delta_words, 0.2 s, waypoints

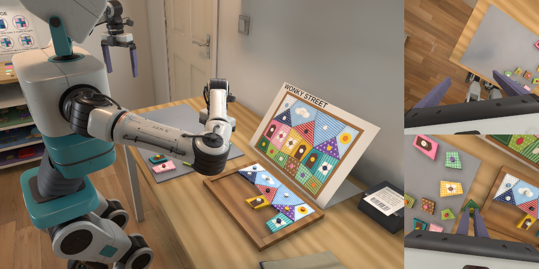R 50 594 838, 0 100 0, 69 0 -73, 13. L -355 406 1211, 0 100 0, 92 0 -40, 128. Base. Camera 1451, 0 52 86, 100 0 0

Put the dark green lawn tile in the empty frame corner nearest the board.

R right 3 down 4 near 49 ccw 7 close 12 L right 0 tipaway 0 B500500500
